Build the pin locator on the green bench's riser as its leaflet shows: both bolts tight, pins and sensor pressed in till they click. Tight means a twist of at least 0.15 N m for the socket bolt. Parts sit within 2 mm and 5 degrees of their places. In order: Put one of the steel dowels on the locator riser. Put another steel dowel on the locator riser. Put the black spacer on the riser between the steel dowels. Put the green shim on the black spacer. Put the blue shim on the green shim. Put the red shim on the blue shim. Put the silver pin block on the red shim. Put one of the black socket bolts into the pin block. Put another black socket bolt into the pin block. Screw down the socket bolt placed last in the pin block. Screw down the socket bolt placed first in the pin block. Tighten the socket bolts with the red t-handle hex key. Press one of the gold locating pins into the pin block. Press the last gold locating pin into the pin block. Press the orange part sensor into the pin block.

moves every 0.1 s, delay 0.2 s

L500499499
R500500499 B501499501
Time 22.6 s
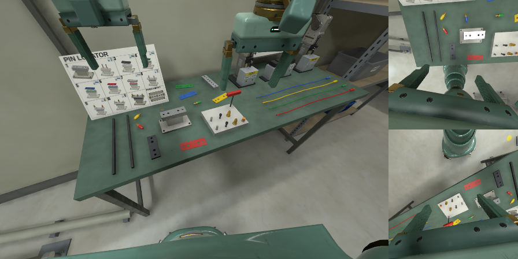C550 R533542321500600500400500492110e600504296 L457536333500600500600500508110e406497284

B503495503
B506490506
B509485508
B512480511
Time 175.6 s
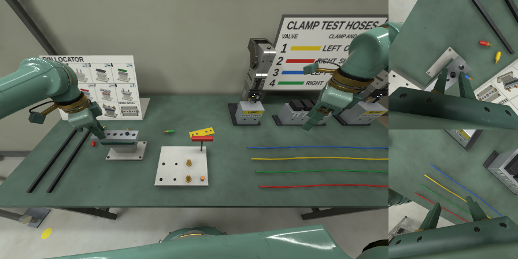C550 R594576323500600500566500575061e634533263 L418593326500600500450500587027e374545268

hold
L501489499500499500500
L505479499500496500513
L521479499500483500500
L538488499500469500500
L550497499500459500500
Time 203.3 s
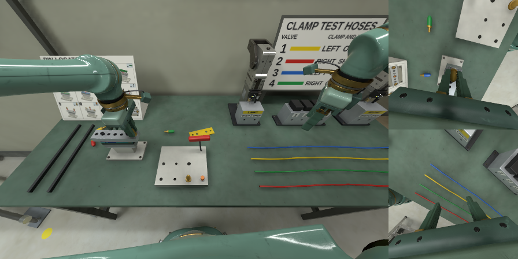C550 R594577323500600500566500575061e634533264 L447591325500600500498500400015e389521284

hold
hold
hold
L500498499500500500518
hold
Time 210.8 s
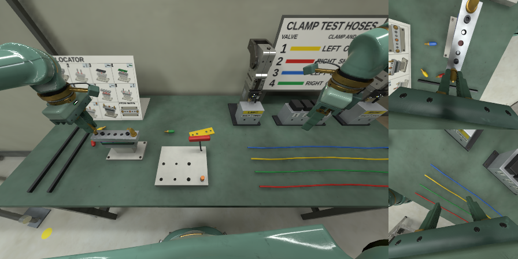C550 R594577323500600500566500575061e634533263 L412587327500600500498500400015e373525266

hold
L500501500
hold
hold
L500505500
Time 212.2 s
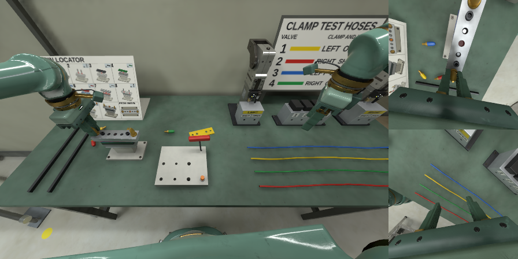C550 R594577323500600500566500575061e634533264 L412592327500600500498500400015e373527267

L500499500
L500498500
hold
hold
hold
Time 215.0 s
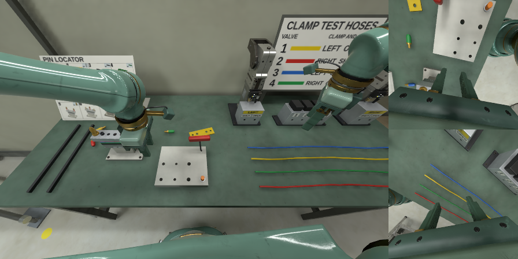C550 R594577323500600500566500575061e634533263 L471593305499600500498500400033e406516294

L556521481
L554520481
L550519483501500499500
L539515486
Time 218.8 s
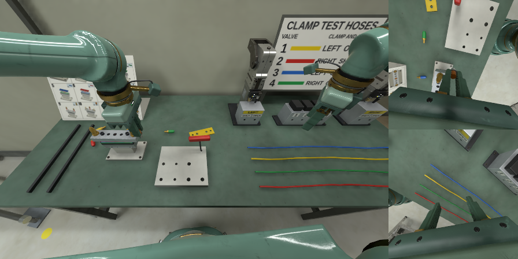C550 R594577323500600500566500575061e634533263 L453577319501600500498500400013e389512281

L461493518
L469506514
L479519509
L487526505500500501500
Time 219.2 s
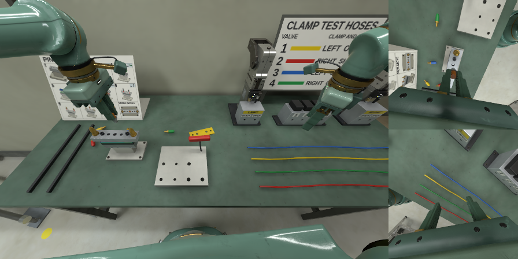C550 R594577323500600500566500575061e634533263 L435572328501600500498500400013e383514276

L493527503
L498523501
L500513500
L500504499
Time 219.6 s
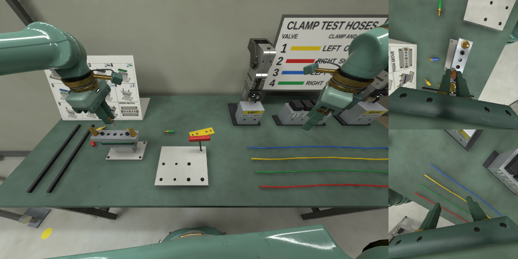C550 R594577323500600500566500575061e634533263 L430581330500600500498500400013e382519276

hold
hold
hold
hold
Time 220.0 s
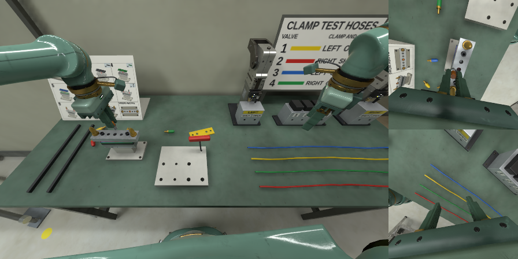C550 R594577323500600500566500575061e634533263 L430584330500600500498500400013e381521276

L500499500
hold
L500499500
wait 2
L500501495
L500503490
L499503489
L499503491
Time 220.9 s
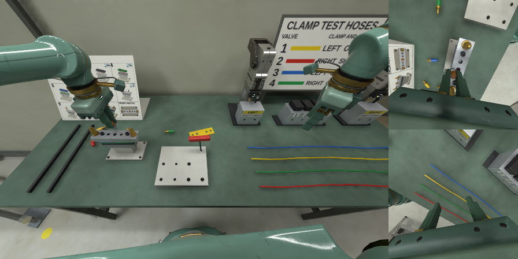C550 R594577323500600500566500575061e634533263 L430585328500600500498500400013e381521275

L500504494
L500505497
L500506499
L499506500
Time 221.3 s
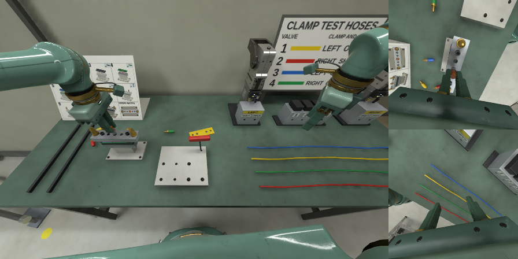C550 R594577323500600500566500575061e634533263 L430587326500600500498500400013e379522274

hold
hold
hold
L500504500
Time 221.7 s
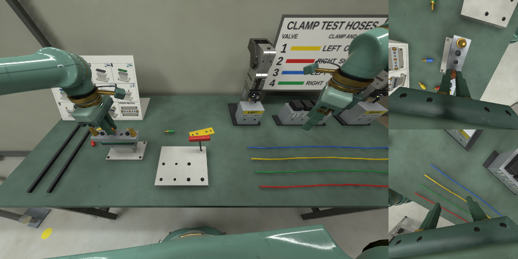C550 R594577323500600500566500575061e634533263 L430588326500600500498500400013e379523274

L500508500
L500509500
L500507500
hold
hold
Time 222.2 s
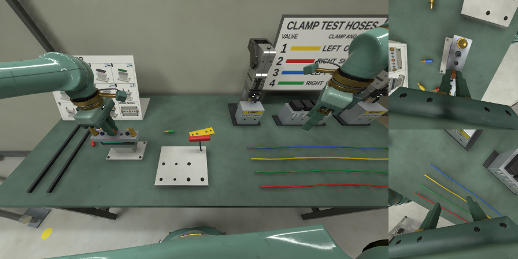C550 R594577323500600500566500575061e634533263 L430591326500600500498500400013e379525275

hold
L500501501
L500498501
hold
hold
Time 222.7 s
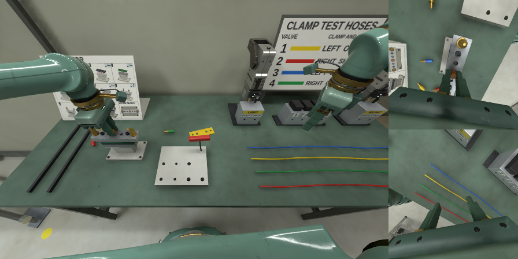C550 R594577323500600500566500575061e634533263 L430591326500600500498500400013e379525275

hold
L501498501500500500520
hold
hold
hold
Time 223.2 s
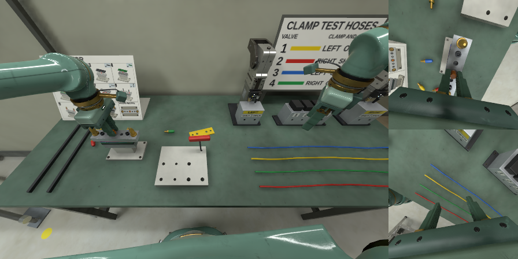C550 R594576323500600500566500575061e634533263 L430591326500600500498500400033e379524275

L499499499
hold
hold
hold
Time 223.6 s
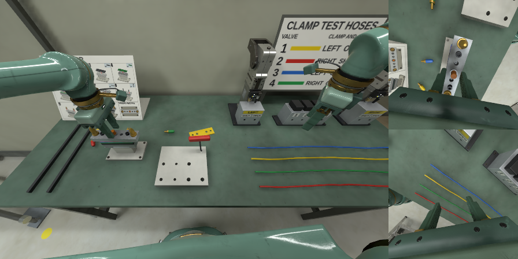C550 R594577323500600500566500575061e634533263 L430591326500600500498500400033e379524275

L500489499
L499478499
L491469495
L481466490
L471467484
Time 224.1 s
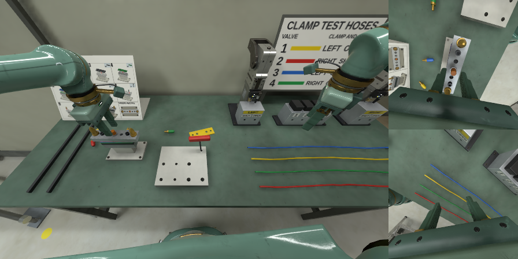C550 R594577323500600500566500575061e634533263 L429584326500600500498500400033e378521272

L464469481
L463472480
L466475481
L474481486
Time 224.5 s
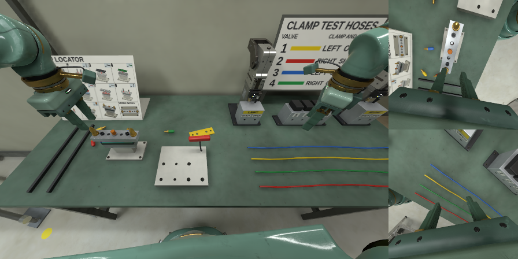C550 R594577323500600500566500575061e634533263 L416571319501600500498500400033e371519259

L482487491
L491493495
hold
hold
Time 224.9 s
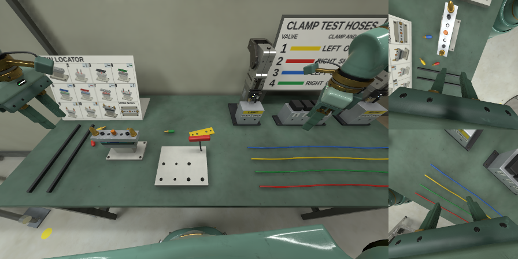C550 R594577323500600500566500575061e634533263 L406563314501600500498500400033e368519253

hold
hold
hold
hold
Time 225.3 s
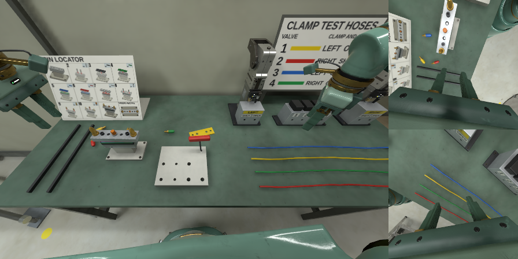C550 R594577323500600500566500575061e634533263 L406563314500600500498500400033e368519253

hold
hold
hold
hold
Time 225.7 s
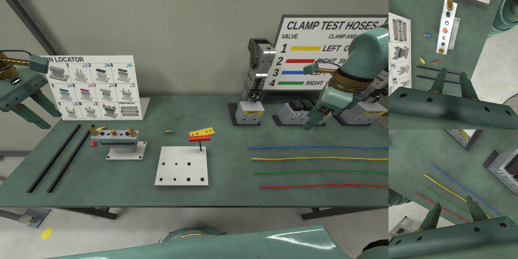C550 R594577323500600500566500575061e634533263 L406563314500600500498500400033e368519253

done
